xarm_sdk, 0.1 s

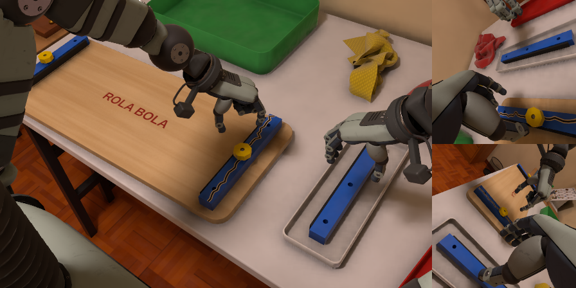R 488 -121 922, 0 1 -100, -1 100 1, 58, tips 13 4 105, 18 75 105, 3 75 105, -10 75 102. L 483 91 898, -1 0 -100, -73 68 0, 36, tips 13 -6 104, 13 -73 105, 5 -37 63, -8 -34 56. Base. Camera 39 -258 1485, 49 45 -75, 61 -79 -8
right.set_servo_cartesian([487.9, -120.6, 922.0, 179.7, -0.1, -179.4])
right.set_gripper_position(612)
right.move_thumb(12.7, 4.2, 104.6)
right.move_index(17.6, 74.5, 105.5)
right.move_middle(3.4, 75.1, 105.3)
right.move_ring(-10.4, 75.5, 102.2)
left.set_servo_cartesian([483.3, 90.9, 898.4, 179.7, -0.2, -132.9])
left.set_gripper_position(382)
left.move_thumb(12.9, -5.9, 104.4)
left.move_index(12.7, -72.7, 105.5)
left.move_middle(5.4, -36.7, 62.5)
left.move_ring(-8.4, -33.8, 55.7)
base.move(0.0, 0.0, 0.0)

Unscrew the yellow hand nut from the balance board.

right.set_servo_cartesian([487.9, -120.7, 922.0, 179.7, -0.1, -179.4])
right.set_gripper_position(615)
right.move_thumb(12.8, 3.6, 104.5)
right.move_index(17.6, 74.0, 105.5)
right.move_middle(3.4, 74.9, 105.2)
right.move_ring(-10.4, 74.7, 102.2)
left.set_servo_cartesian([484.5, 91.5, 893.9, 180.2, -0.2, -135.9])
left.set_gripper_position(363)
left.move_thumb(12.9, -7.9, 104.4)
left.move_index(12.9, -72.5, 105.7)
left.move_middle(5.4, -35.9, 62.6)
left.move_ring(-8.4, -33.6, 56.3)
